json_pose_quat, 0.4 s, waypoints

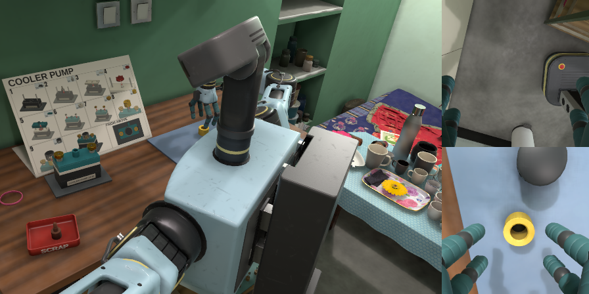R 405 -611 70, 0 -1 -100, -92 40 0, 57, tips 18 -37 131, 19 37 131, -19 37 131, -19 -37 131. L 337 470 221, 0 0 -100, 0 -100 0, 112, tips 19 66 131, 19 -66 131, -19 -66 131, -19 66 131. Base. Camera -160 576 811, 32 -78 -55, -89 -44 11
{"right": {"position": [0.405, -0.611, 0.070], "rotation": [0.001, 0.547, -0.837, 0.003], "gripper": 0.057, "thumb": [0.018, -0.037, 0.131], "index": [0.019, 0.037, 0.131], "middle": [-0.019, 0.037, 0.131], "ring": [-0.019, -0.037, 0.131]}, "left": {"position": [0.337, 0.470, 0.221], "rotation": [0.001, 1.000, 0.000, -0.001], "gripper": 0.112, "thumb": [0.019, 0.066, 0.131], "index": [0.019, -0.066, 0.131], "middle": [-0.019, -0.066, 0.131], "ring": [-0.019, 0.066, 0.131]}, "base": [0.000, 0.000, 0.000]}

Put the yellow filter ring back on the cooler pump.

{"right": {"position": [0.399, -0.612, 0.025]}, "left": {"position": [0.337, 0.471, 0.221]}}
